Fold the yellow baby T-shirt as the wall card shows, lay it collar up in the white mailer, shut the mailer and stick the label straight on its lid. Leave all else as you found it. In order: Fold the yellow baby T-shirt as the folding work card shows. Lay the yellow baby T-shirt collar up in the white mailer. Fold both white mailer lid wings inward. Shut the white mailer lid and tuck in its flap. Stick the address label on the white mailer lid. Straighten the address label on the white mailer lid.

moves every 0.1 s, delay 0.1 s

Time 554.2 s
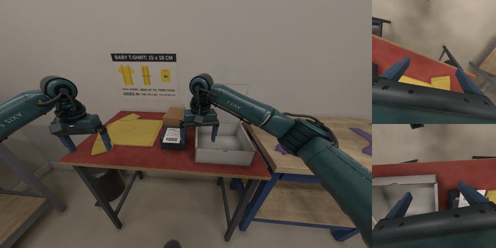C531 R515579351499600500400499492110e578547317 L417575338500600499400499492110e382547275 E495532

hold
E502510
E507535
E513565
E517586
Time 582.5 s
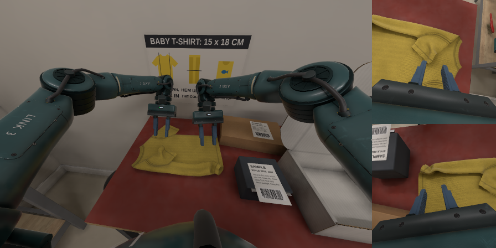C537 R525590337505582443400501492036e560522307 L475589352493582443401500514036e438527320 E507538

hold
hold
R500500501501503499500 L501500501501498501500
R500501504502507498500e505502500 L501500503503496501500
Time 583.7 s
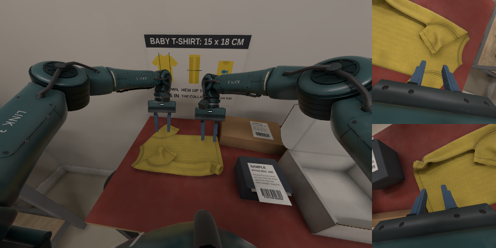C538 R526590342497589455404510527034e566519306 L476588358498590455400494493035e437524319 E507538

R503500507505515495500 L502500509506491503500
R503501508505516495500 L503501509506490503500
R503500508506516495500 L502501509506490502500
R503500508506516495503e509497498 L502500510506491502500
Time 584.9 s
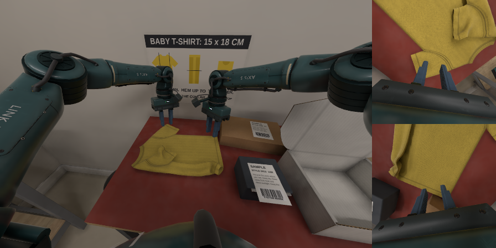C537 R531589352496599484453513588031e574513303 L478588371499598482415490449030e438519319 E507538

R504504506505516497500e503498499 L503503511505491501500
R504507506505516498497e503499499 L502506511505490501500
R503508507504514498500e504503500 L502508509504490500503
R504509507504514498500e505507502 L502509508504491500500
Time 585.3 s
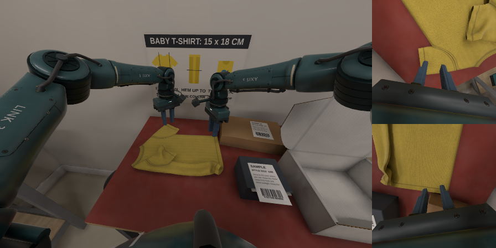C538 R533592355497600492476507597028e576512302 L479590375499599490424493436030e440519319 E507538

R504511507504514499500 L502511508504492500500e500507502
R504512506504512499500 L503511507504493500494e498510502
R504511505503511499503e503505501 L502511507503493500500e501508502
R503510504503510499500e505509502 L502511506503493500500
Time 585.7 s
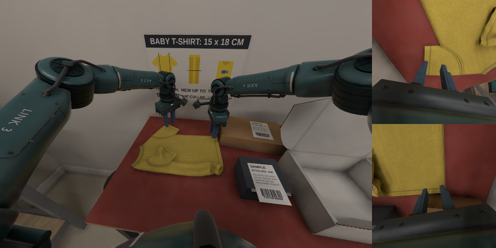C538 R535597358499600498496502600028e577515303 L480594378500600495432497427027e440522320 E507538

R503509504503509499496e503506501 L502510506503494500500
R502507503502508499500e501504501 L501508504502496500500
R502503502e500501500 L500504503501497500500
R501501501501501500500 L500501501501499500500
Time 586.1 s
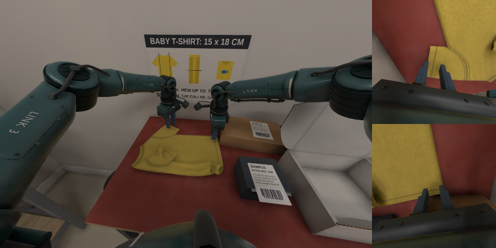C538 R536600359500600501509499600026e579517304 L481598380501600499438499421027e442524320 E507538

R500500500
hold
hold
hold
R500502501 L499501499500499500500
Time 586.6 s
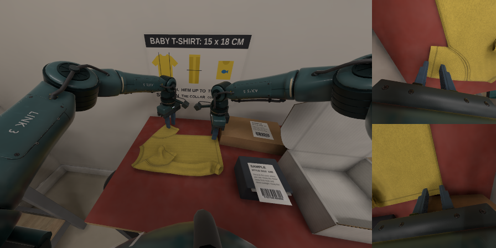C538 R536600359500600502509498600026e579517303 L481598380501600499439500421027e441524320 E507538

R499504503499500500500 L498502497500498500500
R500506504 L498503497499497500500
R501507504499499500500 L498504497499497500500
R501507502 L499506498500498500500e496505501
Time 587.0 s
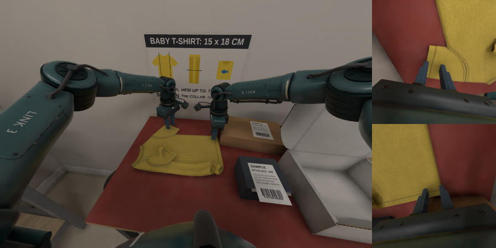C538 R536602360500600501509499600026e578519304 L480599379501600499441499419027e441524320 E507538

R499507501 L499506500500498500500e495509501
R499507500 L500506501
R500506500 L500506501
hold
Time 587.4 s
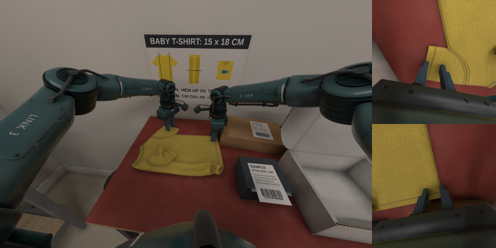C538 R536605361500600501508499600026e577521305 L480602379501600498443499418027e439527320 E507538

R500502500 L500502500500500500497
hold
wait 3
R500503499
R500504499500500499494 L499502499500500500496
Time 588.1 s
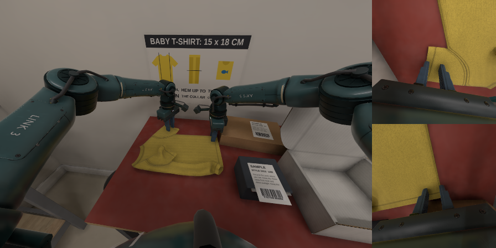C537 R536605361500600501508499600026e577521305 L480602379501600499443499418024e439527321 E507538

R500504498
R500504497499500500490 L498502498500500500495
hold
R501504497500500500490 L499501498499500500496
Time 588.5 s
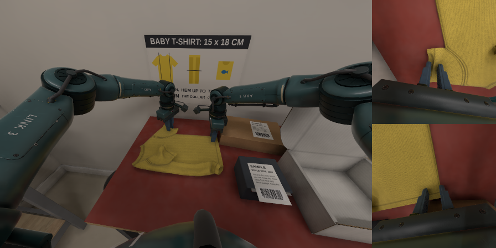C537 R536605360500600500508500600026e577521305 L479602378501600499443500418015e438527320 E507538

L499501498
R501504499500500500491 L499501498500500501497
R501504498
R500504497500500500497 L500501500500500500497
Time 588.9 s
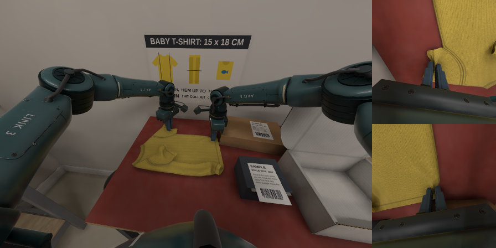C537 R536605360500600500508500600007e577521305 L479602377500600499443499418007e438526320 E507538

R500504497 L500501499
R501504498500500500504
R501504498
R501504498499500499497
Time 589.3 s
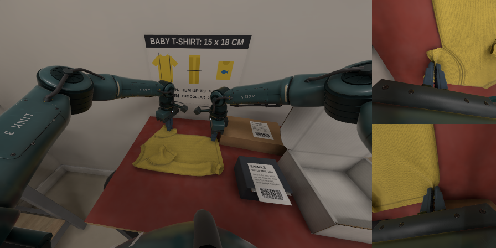C537 R536605359500600501508499600005e578520305 L479602377501600499443500418004e437526320 E507538

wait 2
L500502500
R500504499
L499501499
hold
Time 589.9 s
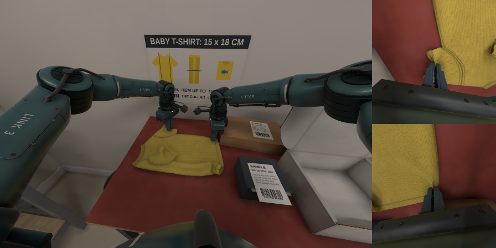C537 R536605359500600500508500600003e578520305 L479602377501600499443500418004e437526320 E507538

hold
L500502501
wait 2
R500501498501500500500 L499497497501499500500
R500499497502500500500 L498493494503497500500
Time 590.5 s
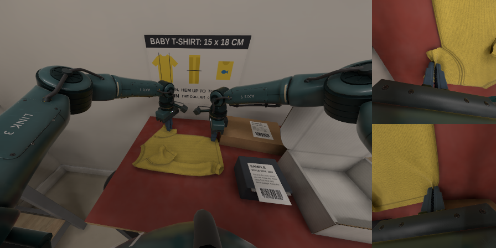C537 R536605359500600500508499600003e578520305 L479602377501600499443499418004e437526320 E507538

R500498496503500500500 L498490493504496499500
R499497496504500500500e507495497 L500489492503495499500
R499496496504500499500e508497497 L500490491504494499500
R499495496505500499500e507496497 L500489489504494499500
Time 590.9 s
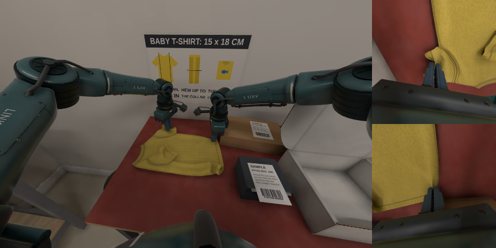C537 R536604357500600505508495600003e580518303 L478598373501600504448504415004e432521318 E507538

R499495496505500499500 L499488489505494499500
R499495496505500500500 L498488489505494499490
R500496496505500500500 L498488488505493498500e483492492
R501495495506500499500 L499486487505493498500e482494492
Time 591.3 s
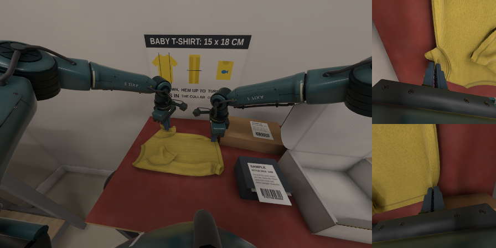C537 R535602355501599512508487599003e583515301 L478594368502599511456511411004e427514315 E507538

R500495495506500499500 L500485486506492498500e486489491
R500496495506500499500e505493496 L501486486506492498500e490484490
R500496495506500499500e507497496 L500488485506492498500
R499495495507500499500e506496496 L499489485506492497500
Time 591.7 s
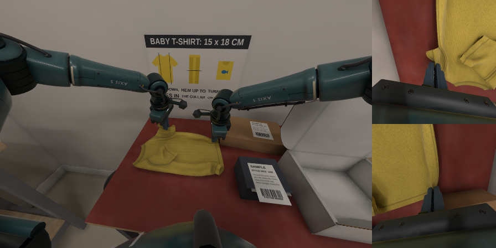C537 R535600353503598521508478597003e585511299 L478588362503598521467521408004e420510311 E507538

R499495495507500499500 L498490484506492497500e485494490
R499496495507500499500 L498492484506492497500e484500492
R499499495507500499500 L498497485506492496500
R498500495507500499500e503498498 L499501486506492496500
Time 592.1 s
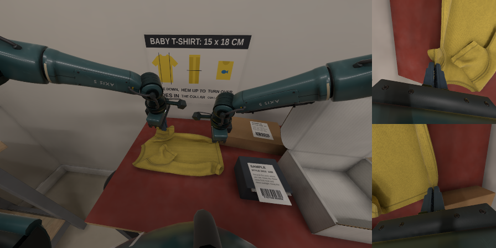C537 R535598351504595532507468594003e587508297 L477583355505595531480531407004e415506306 E507538

R499501495507500499500e505502499 L500504486506492496500
R500501495506500499500e505502499 L501506486507492496500
R500502494506500499500e504502500 L500507485506492496500e493506500
R500502494506500500500e504503500 L499507485506493496500e490513502
